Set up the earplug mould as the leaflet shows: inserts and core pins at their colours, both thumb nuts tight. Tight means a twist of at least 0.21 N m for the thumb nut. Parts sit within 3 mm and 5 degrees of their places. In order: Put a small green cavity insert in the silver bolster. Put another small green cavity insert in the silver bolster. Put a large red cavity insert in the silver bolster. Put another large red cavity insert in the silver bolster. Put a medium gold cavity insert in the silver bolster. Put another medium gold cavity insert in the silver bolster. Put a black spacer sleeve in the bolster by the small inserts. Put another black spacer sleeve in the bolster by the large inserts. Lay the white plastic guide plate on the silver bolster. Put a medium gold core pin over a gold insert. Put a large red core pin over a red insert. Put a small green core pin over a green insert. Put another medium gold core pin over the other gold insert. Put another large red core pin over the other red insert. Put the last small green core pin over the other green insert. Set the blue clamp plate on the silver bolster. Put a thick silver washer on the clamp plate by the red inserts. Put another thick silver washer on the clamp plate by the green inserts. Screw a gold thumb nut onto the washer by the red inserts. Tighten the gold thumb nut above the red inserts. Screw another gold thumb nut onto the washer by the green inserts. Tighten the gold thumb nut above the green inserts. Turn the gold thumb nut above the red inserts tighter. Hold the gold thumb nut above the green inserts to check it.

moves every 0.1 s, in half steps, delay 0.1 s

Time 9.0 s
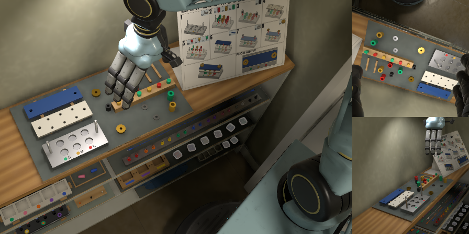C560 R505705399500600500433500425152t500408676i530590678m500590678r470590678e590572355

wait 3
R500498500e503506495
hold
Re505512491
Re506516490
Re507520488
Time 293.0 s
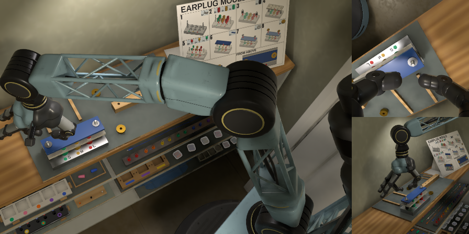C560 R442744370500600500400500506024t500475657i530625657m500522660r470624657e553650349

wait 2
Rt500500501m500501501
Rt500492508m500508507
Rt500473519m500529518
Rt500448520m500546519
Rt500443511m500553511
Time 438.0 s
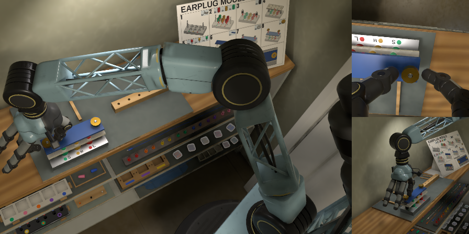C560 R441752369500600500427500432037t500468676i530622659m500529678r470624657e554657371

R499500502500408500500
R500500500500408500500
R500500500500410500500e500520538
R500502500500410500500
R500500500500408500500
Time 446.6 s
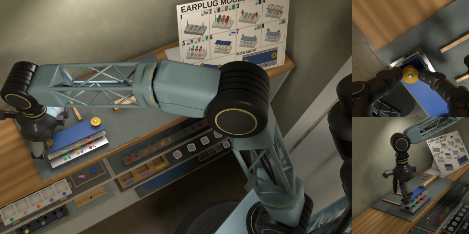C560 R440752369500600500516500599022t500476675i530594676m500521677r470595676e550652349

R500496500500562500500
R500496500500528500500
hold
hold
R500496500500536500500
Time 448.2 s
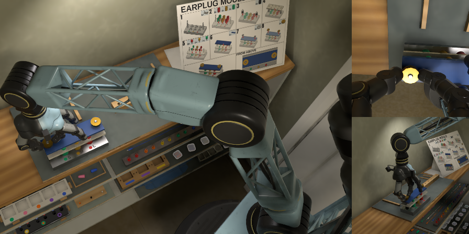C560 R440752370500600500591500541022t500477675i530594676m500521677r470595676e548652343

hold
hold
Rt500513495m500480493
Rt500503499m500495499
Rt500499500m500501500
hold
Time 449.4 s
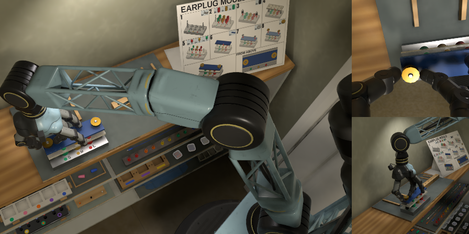C560 R440752370500600500594500535032t500471675i530596676m500526678r470596675e548652343

Ri500517491r500516491
Rt500499500i500516490m500502500r500521487
R500500500500494500500i500515489r500516489
R500500500500474500500i500512490r500513491
R500498500500452500500i500510492
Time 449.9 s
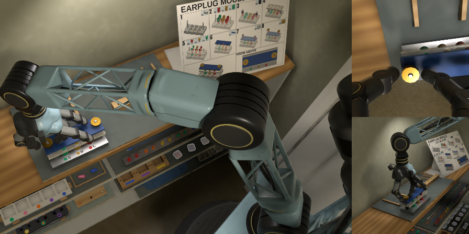C560 R440752370500600500592500539036t500470676i530617663m500529678r470619662e548652343

R500498500500432500500r500504497
R500500500499418502500i500503498
R502500501499414502500
R502500501500414500500
R500500500500412500500
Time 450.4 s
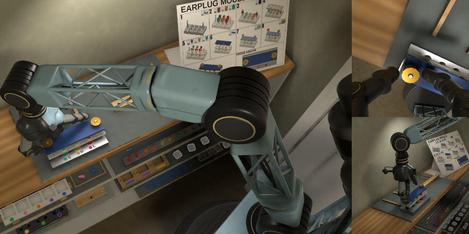C560 R440752369500600500545500589036t500469676i530625657m500529678r470624657e550652348

R500500500500412500500
R502498501500414500500
R500498500500414500500e507504528
R500500500500414500500
R502500501500414500500
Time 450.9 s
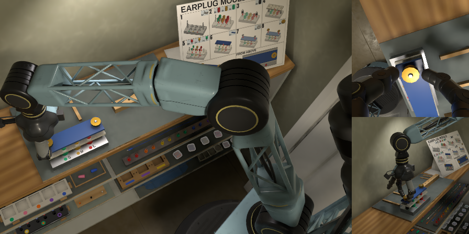C560 R440752369500600500465500594036t500469676i530625657m500529678r470624657e551653354

R501500498500414500500
R500500500498414499500
R502500501498412499500
R502500501500412500500
R502500501500412500500
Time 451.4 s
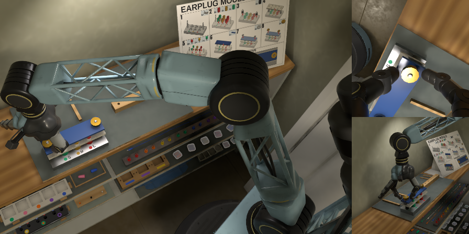C560 R440752369500600500408500538036t500469676i530625657m500529678r470624657e552654360

R500500500500412500500
R500500500500410500500e505510534
R500498500500410500500
R499500502498410499500
R500500500498410499500
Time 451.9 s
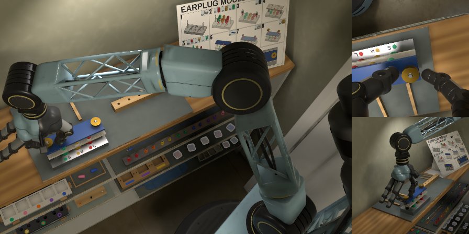C560 R441752369500600500410500456036t500469676i530625657m500529678r470624657e553656368

R500500500500410500500
R500500500500410500500
R500500500500410500500
R500500500500410500500
R500500500500410500500e502520539
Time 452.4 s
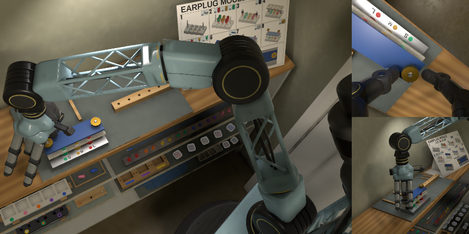C560 R441752369500600500474500403036t500469676i530625657m500529678r470624657e554659376

R500500500500410500500
R500500500500410500500
R500500500500410500500
R500502500500410500500
R502500501500410500500
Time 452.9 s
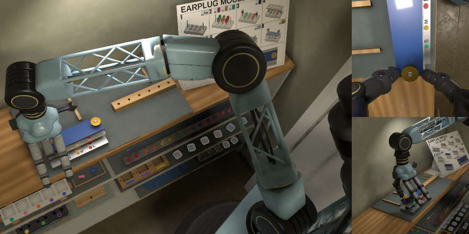C560 R441752370500600500556500417036t500469676i530625657m500529678r470624657e554665386

R501500498500420500500e496526537
R500500500500438500500
R500500500500462500500
hold
hold
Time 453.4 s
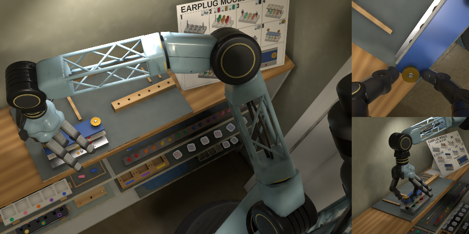C560 R441752370500600500592500461036t500469676i530625657m500529678r470624657e554669392

hold
R500500500
hold
R500502500
hold
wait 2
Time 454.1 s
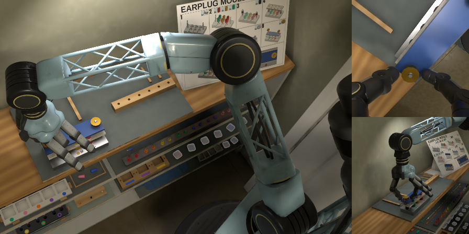C560 R440752370500600500592500460036t500469676i530625657m500529678r470624657e553669392

Rt500502500m500499500
Rt500505500m500495500
Rt500509500m500492500
Rt500507500
Rt500506499i500498501m500491498r500499501
Rt500512495i500495504m500481492r500496504
Rt500520491i500492506m500470486r500492507
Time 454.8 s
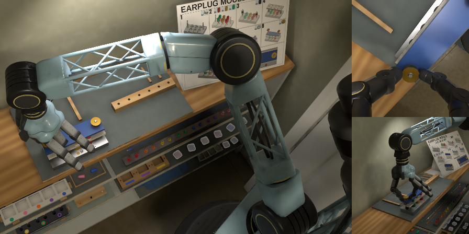C560 R440752370500600500592500460023t500476676i530622659m500522677r470623658e553669392

Ri500492506r500491507
Rt500521492i500492506m500470487r500492506
Ri500492505r500492506
R500498500500510500500i500492505r500492505
R500498500500546500500i500492505r500492505
